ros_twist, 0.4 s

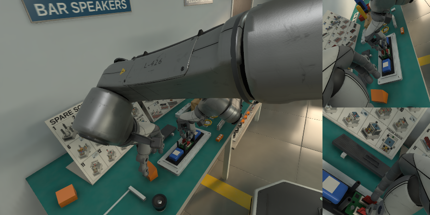R 592 197 68, 4 0 -100, 98 -17 4, 1, tips 16 38 134, 17 63 135, 6 47 81, -11 43 71. L 565 485 219, 0 0 -100, -21 98 0, 66, tips 12 -10 134, 26 -92 135, 7 -92 135, -11 -44 71. Base. Camera 347 744 565, 48 -73 -49, -86 -49 -11

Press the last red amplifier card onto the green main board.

right_twist: {linear: {x: 0.001, y: 0.000, z: 0.016}, angular: {x: 0.00, y: 0.00, z: 0.00}}
right_gripper: {position: 0.002}
right_thumb: {thumb_x: 0.000, thumb_y: 0.000, thumb_z: 0.000}
right_index: {index_x: 0.000, index_y: 0.000, index_z: 0.000}
right_middle: {middle_x: 0.000, middle_y: 0.000, middle_z: 0.000}
right_ring: {ring_x: 0.000, ring_y: 0.000, ring_z: 0.000}
left_twist: {linear: {x: 0.001, y: 0.001, z: -0.001}, angular: {x: 0.00, y: 0.00, z: 0.00}}
left_gripper: {position: 0.066}
left_thumb: {thumb_x: 0.000, thumb_y: 0.000, thumb_z: 0.000}
left_index: {index_x: 0.000, index_y: 0.000, index_z: 0.000}
left_middle: {middle_x: 0.000, middle_y: 0.000, middle_z: 0.000}
left_ring: {ring_x: 0.000, ring_y: 0.000, ring_z: 0.000}
cmd_vel: {linear: {x: 0.000, y: 0.000}, angular: {z: 0.000}}
